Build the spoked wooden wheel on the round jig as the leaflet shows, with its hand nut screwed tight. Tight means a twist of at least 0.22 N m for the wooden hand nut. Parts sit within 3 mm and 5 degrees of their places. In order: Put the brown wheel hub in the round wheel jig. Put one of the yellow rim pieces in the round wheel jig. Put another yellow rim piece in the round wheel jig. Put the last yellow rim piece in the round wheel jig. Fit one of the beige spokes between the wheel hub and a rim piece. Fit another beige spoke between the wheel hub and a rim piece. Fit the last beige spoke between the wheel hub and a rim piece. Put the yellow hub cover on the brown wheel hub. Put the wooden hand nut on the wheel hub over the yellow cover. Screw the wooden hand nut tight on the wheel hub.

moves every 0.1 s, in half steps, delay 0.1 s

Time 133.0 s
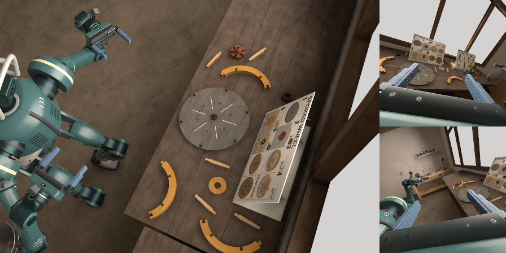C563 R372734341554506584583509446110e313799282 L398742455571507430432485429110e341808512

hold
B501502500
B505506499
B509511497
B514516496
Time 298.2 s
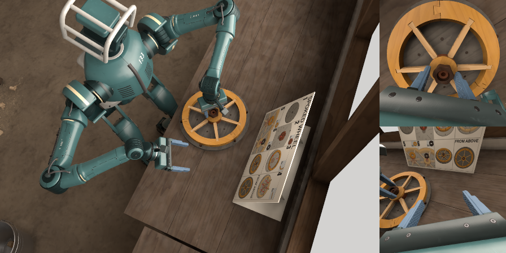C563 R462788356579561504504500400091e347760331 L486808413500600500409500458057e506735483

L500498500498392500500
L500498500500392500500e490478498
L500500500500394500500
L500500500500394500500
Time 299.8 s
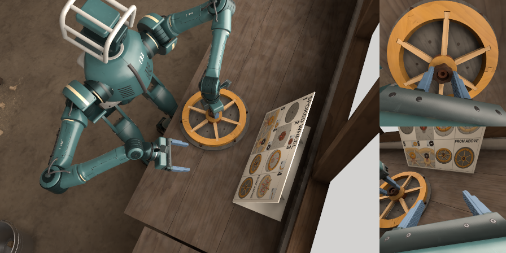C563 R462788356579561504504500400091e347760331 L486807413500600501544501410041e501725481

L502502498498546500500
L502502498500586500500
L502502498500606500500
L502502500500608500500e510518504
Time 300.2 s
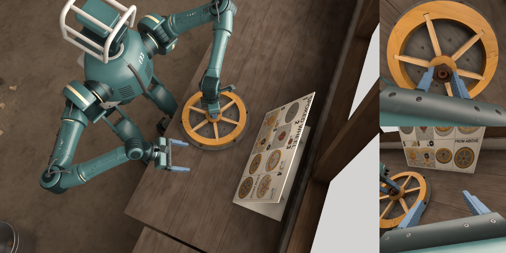C563 R461788356579561504504500400091e347760331 L486807413499600501502501400041e503728482

L502502500500608500500
L502502500500608498500
L502502500500608498500
L502502500500610500500e508516501
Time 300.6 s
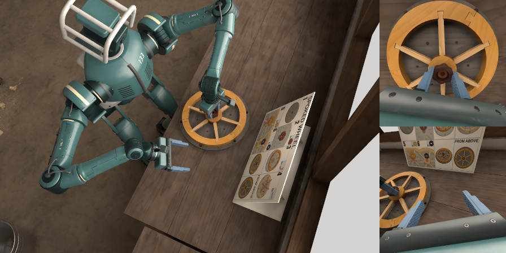C563 R461788356579561504504500400091e347760331 L486807412500600500428500431041e505732483

L502502500500608500500
L502504500500608498500
L504504503500608498500
L504504503502608498500e504512501
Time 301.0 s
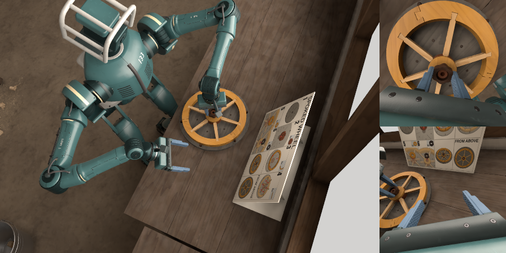C563 R461788356579561504504500400091e347760331 L485807412500600500400500504041e507736483

L504504501502610498500
L504504501502608498500
L504504501500608498500
L504504501500608498500e502510498
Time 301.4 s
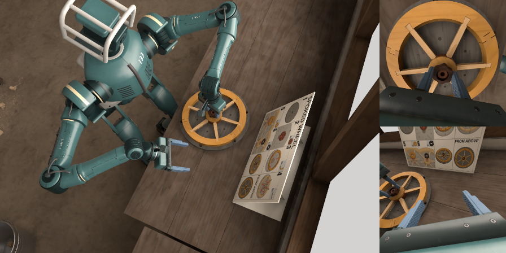C563 R461788356579561504504500400091e347760331 L485808412499600500435500576041e508740483

L504504501500610498500
L506504501500610498500
L506504501500608498500
L504504499500608498500e502508498
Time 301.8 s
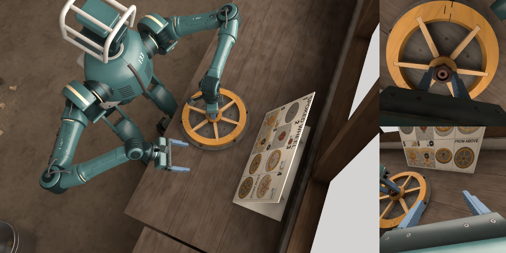C563 R461788356579561504504500400091e347760331 L485808413499600500512500599041e509743484

L504504499500608498500
L504504499500608498500
L504504499500608500500e502510500
L504504499500610500500
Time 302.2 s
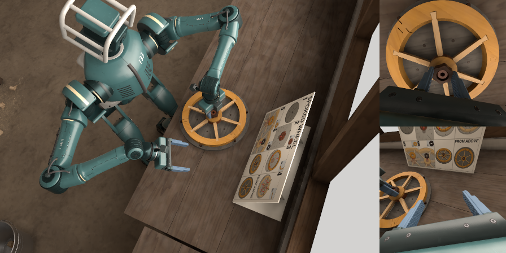C563 R461788356579561504504500400091e347760331 L485808413499600500580500560041e510745484

L504506499500610500500
L504506499500600500500
L502506498500562500500e502502502
L502504498500522500500
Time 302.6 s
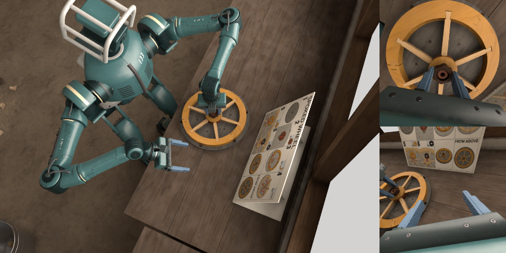C563 R461788356579561504504500400091e347760331 L486808413500600500599500489041e510748484

hold
hold
L502504498500500500515
hold
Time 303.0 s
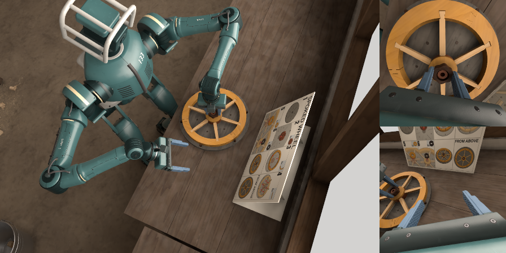C563 R461788356579561504504500400091e347760331 L486808413500600500599500484042e510747484

hold
hold
L500500500500492500500
L500500500500454498500
